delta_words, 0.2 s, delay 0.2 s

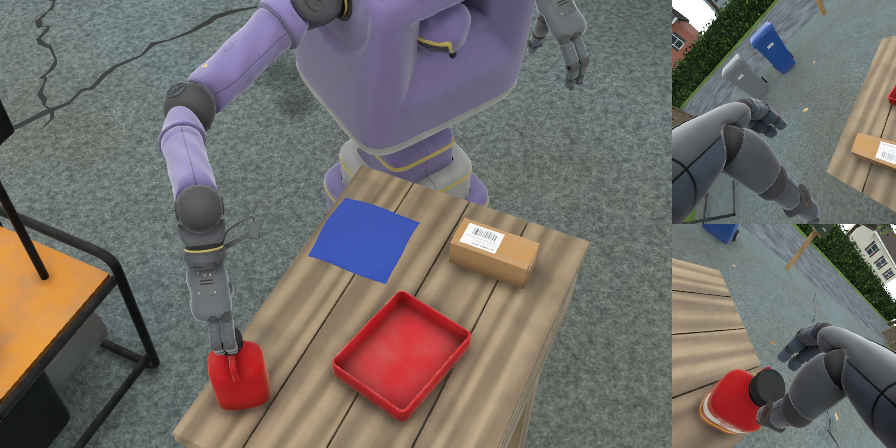R -244 1120 767, -1 100 -1, 7 -1 -100, 55, tips 17 4 106, 26 75 107, 7 75 107. L 298 921 1132, 0 100 0, -53 0 85, 83, tips 17 11 104, 26 -92 107, 7 -92 107. Camera 2112, -5 75 66, 100 6 0

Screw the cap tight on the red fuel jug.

R near 1 ccw 33 open 1t500499500i500500500m500501500 L right 0 tipaway 0
